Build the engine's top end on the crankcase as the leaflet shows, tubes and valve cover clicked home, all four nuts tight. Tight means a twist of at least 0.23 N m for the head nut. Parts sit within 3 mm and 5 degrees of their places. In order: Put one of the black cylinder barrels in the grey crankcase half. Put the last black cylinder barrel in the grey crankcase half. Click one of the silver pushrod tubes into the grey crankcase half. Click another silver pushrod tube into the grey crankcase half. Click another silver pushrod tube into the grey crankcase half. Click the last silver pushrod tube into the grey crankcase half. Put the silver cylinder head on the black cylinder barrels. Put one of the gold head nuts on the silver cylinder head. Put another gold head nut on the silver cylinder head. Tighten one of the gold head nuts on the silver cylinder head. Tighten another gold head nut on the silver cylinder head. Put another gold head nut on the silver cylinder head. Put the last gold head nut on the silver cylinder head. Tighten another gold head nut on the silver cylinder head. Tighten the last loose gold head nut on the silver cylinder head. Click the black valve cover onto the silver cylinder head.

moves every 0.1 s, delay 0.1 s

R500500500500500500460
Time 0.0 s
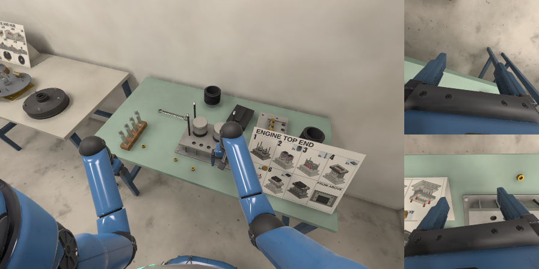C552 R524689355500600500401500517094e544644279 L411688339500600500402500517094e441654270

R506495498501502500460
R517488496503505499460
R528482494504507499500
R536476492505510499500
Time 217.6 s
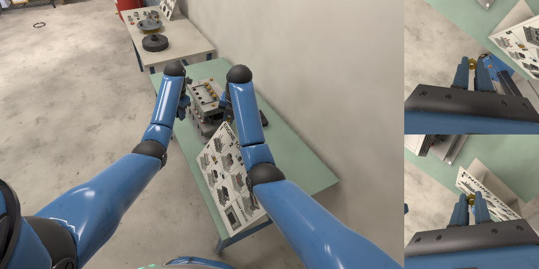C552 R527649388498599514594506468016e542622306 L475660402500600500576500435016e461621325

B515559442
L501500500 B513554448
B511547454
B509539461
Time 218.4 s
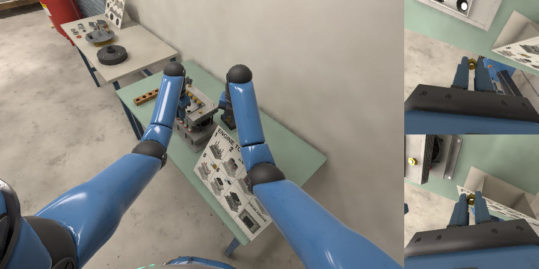C552 R527649387498599514594506468016e542622306 L475661401500600500576500435016e462621324

B504505498
B507511495
B511516493
B516521491
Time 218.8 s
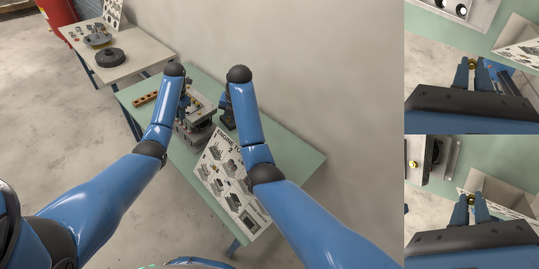C552 R526649388498599514594507468016e540622308 L474660402500600500576501435016e459621326

B519525489
B522529486
R500500501 B524532484
B526534483
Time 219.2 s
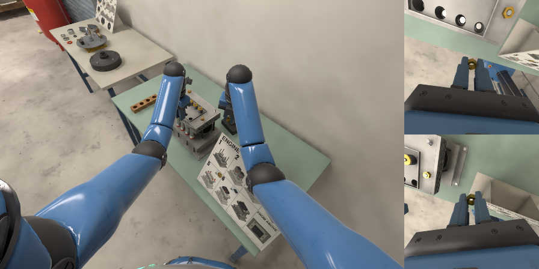C552 R527649388498599514594506468016e543622305 L475661401500600500576500435016e462621323

B527535482
B528537482
B529538482
B528537482
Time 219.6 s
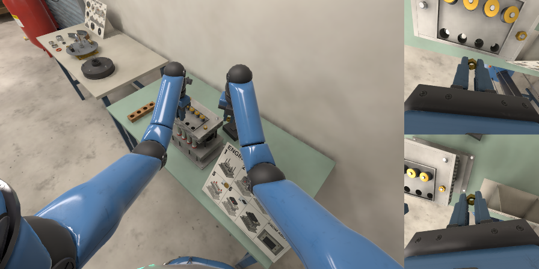C552 R527649388498599514594506468016e541622307 L475660402500600500576500435016e461621325

B527536482
B526534483
B525532484
B522529486
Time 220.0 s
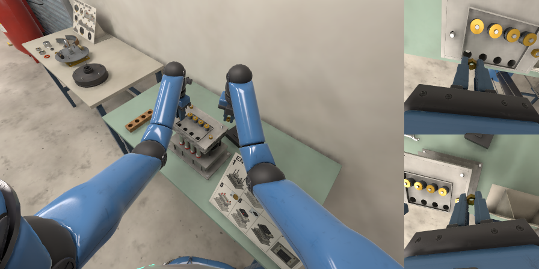C552 R527649388498599514594506468016e543621304 L475661401500600500576500435016e463621322

B518525488
B515520490
B512516492
B509511495
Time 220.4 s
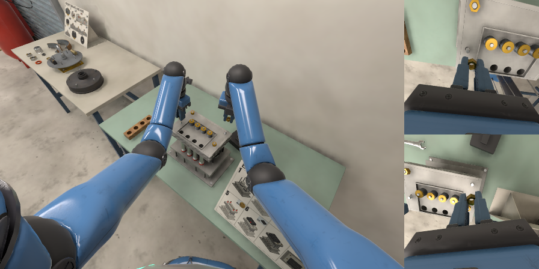C552 R527649387498599514594506468016e542621306 L475661401500600500576500435016e462621324

B504506497
hold
hold
hold
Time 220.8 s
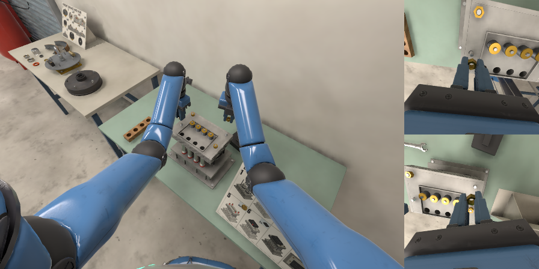C552 R527649388498599514594506468016e542621306 L475660401500600500576500435016e461621324

hold
hold
hold
R500511500496500499500 L499506503
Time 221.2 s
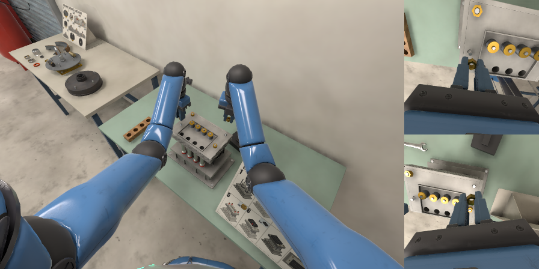C552 R527649388498599514594506468016e542622306 L475660402500600500576500435016e461621325

R500522499493500499500 L499510503
R500529499491500499500 L499511502
R501532500491500499500 L499511500
R500526500495500499500 L500511499
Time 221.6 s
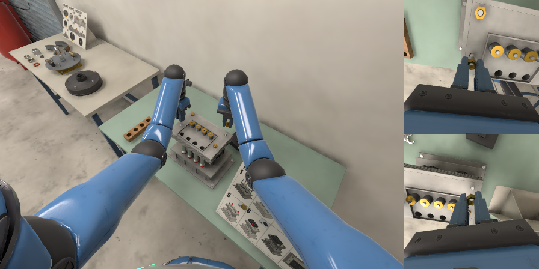C552 R527661388500600501594500467016e541617309 L474665403500600500576500435016e461621325

R499519499 L500509500
R499514499 L500504500
R500511499 L500500499
R501506499
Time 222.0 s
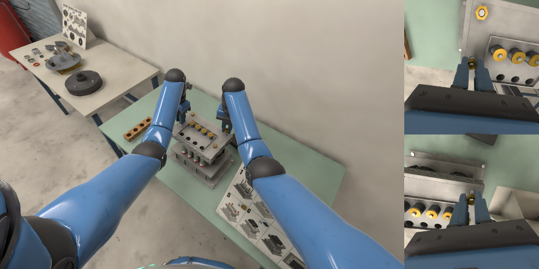C552 R527669388501600500594499467016e541618309 L474668403500600500576500435016e461621324

hold
R500500500
hold
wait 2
R500499499 L500499499
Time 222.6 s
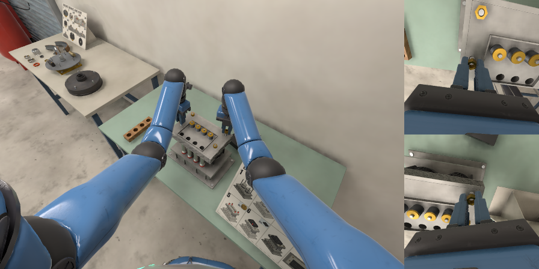C552 R527669388501600500594499467016e541618309 L474668402500600500576500435016e461622324

R500498498 L501499498
hold
hold
hold
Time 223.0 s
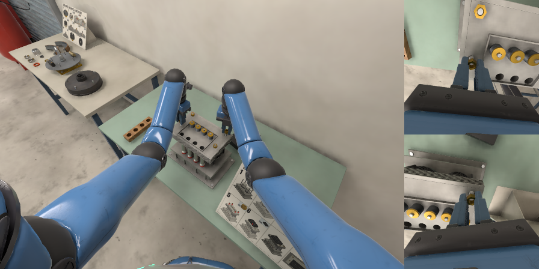C552 R527669387501600500594499467016e541619308 L475668402500600500576500435016e461622324

R500501501 L499501500
R500503501 L499503500
R500504501 L499504500
R501504500 L500504500
R501504499 L500504500
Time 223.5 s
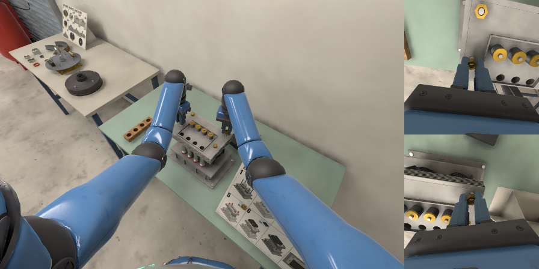C552 R527670388501600500594499467016e541618309 L474669402500600500576500435016e461622324

R500505499 L500504500
R500508499 L500507500
R500507500 L500508501
R500504500
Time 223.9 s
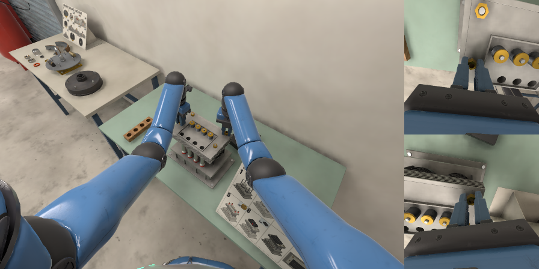C552 R527673388500600500594500467016e541619309 L474672402500600500576500435016e461622324

hold
hold
R500502500500522500500 L500501501500521500500
R501502500500544500500 L500501501500543500500
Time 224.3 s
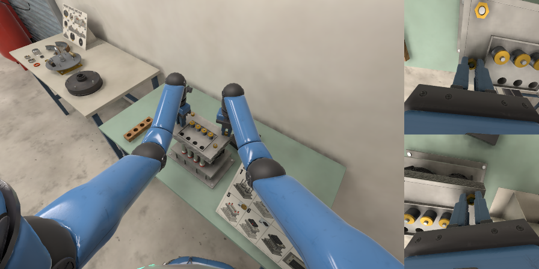C552 R527673388500600500593500463016e541619309 L474672403500600500573500432016e461622324

R501502500500551500500 L500501501500551500500
R501502500500552500500 L500501501500552500500
R500502500500552500500 L500501501500552500500
R500502500499552500500 L500501501500551500500
